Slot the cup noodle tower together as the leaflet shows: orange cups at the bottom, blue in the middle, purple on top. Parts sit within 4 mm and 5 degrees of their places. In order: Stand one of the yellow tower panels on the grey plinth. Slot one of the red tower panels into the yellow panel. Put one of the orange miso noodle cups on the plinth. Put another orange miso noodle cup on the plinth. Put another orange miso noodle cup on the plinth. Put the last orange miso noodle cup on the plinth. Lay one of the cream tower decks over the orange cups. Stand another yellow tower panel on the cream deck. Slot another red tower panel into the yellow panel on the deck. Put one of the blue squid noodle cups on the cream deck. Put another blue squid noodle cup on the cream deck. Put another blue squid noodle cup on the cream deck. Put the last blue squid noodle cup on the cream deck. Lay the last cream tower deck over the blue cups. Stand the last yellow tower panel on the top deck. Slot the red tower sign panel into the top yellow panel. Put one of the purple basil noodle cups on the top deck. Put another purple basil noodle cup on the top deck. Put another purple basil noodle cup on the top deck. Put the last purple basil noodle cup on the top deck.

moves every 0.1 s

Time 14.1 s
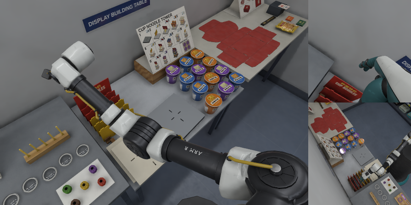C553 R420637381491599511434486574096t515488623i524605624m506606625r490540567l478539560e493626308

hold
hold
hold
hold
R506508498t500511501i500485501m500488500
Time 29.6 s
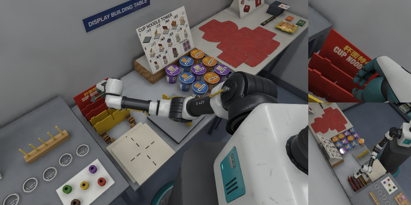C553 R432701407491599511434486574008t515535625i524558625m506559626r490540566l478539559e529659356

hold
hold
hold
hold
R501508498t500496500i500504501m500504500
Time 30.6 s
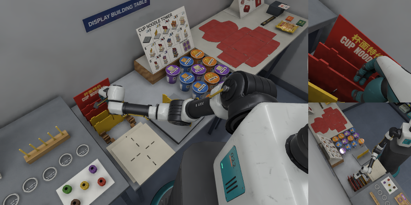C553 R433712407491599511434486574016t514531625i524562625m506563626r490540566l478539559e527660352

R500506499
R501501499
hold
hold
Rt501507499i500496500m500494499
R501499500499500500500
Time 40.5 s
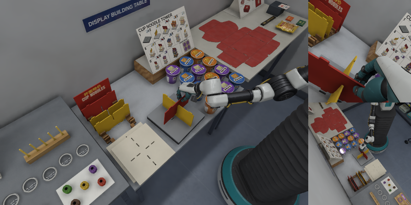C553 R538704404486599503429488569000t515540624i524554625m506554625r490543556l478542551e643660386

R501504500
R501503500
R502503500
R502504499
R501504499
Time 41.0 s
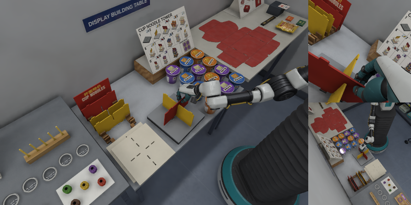C553 R538707404486599503429488569000t515540624i524554625m506554625r490543556l478542551e643660386

R501503499
R501502499
R501503499
R501503500
R501502500
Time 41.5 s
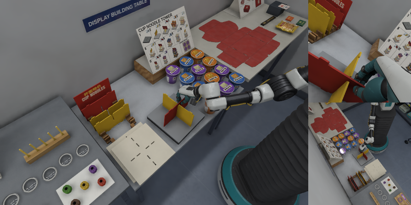C553 R538710404486599503429488569000t515540624i524554625m506554625r490543556l478542551e643660386

R501501500
R501500499
hold
hold
Rt501509497i499495499m500495498
Rt500502500i500499500m500499500
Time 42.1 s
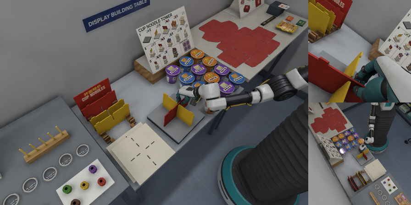C553 R538710404486599503429487569000t515540624i524554625m506554625r490543556l478542551e643660386

R501498500t500498500i500502500m500502500
R501497500t500497500i500504500m500504500
R501489500t500492500i501509500m500508500r500499501l500499501
R503479501500501500500t500480500i500519500m500519500r500500503
R511476508500503500500t500483500i500516500r500499504l500499504
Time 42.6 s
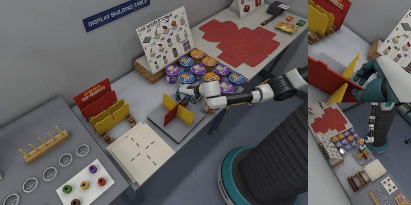C553 R538706405486599503429488570021t515529625i524565626m506565625r490543557l478541551e644660386

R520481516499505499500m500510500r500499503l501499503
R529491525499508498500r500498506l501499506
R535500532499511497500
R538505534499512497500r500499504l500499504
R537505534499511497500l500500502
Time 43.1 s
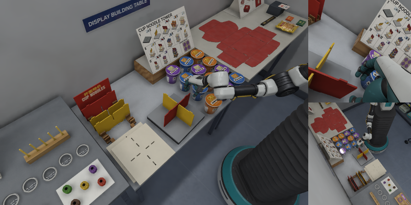C553 R552703417489599503439491579041t515518624i524575626m506575625r490541564l479539558e654665397

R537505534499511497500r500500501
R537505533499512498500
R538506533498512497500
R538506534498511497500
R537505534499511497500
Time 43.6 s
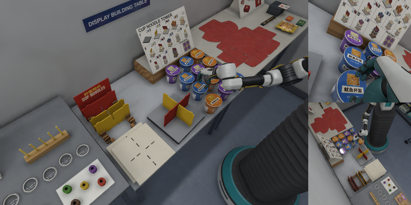C553 R572707436495600502458496590041t515518624i524575626m506575625r490540566l478539559e668665414

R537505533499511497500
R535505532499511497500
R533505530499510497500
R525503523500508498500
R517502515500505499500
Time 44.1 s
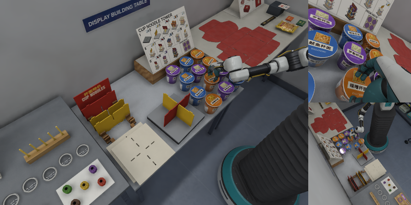C553 R592711455499600501477499597041t515518624i524575626m506575625r490540566l478539560e680659431

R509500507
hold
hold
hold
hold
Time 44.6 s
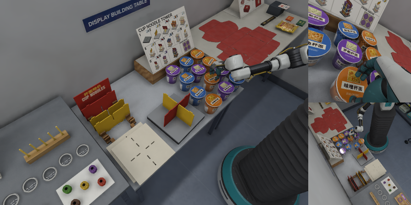C553 R594711457500600500479500598041t515518624i524575626m506575625r490540566l478539560e682657434

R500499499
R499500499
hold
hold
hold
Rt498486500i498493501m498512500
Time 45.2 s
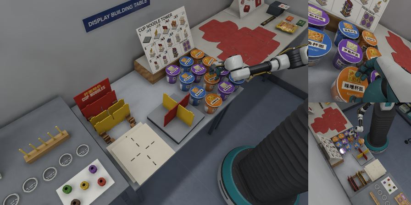C553 R594711457500600500479500598041t515518624i524575626m506575625r490540566l478539560e681658433

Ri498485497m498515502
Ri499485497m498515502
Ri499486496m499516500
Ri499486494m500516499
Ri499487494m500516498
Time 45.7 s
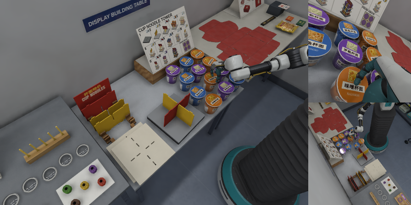C553 R594711457500600500479500598057t513505624i521550619m504603626r490540566l478539560e681658433

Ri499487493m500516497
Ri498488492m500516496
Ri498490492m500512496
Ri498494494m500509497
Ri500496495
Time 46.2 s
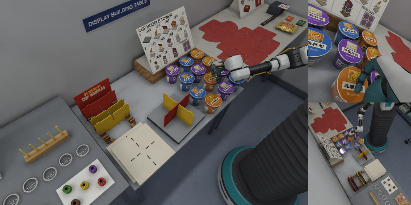C553 R594711457500600500479500598060t513504624i519534608m504624621r490540566l478539560e681658433

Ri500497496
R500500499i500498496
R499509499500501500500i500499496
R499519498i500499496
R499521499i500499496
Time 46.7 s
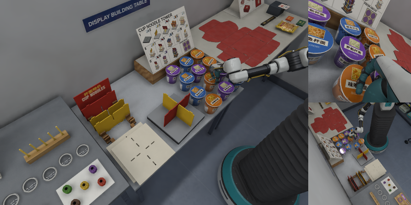C553 R594717456500600500480500598059t513504624i519531601m504625621r490540566l478539560e680660430

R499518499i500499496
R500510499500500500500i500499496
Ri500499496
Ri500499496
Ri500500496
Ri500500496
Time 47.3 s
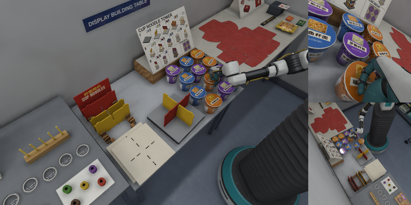C553 R594721457500600500480500598058t513504624i519530592m504625621r490540566l478539560e680661428

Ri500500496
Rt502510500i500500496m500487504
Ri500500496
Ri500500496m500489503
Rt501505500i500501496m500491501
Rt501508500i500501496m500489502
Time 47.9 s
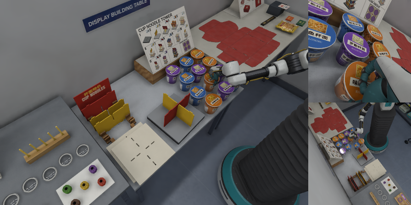C553 R594721457500600500480500598046t515511625i519530584m504613624r490540566l478539560e680661428

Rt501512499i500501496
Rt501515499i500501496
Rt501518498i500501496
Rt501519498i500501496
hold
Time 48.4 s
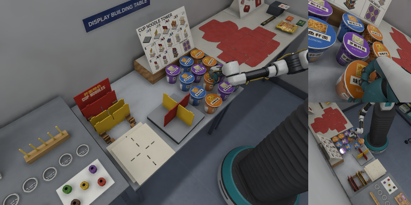C553 R594721457500600500480500598043t516516624i519532578m503616623r490540566l478539560e680661428

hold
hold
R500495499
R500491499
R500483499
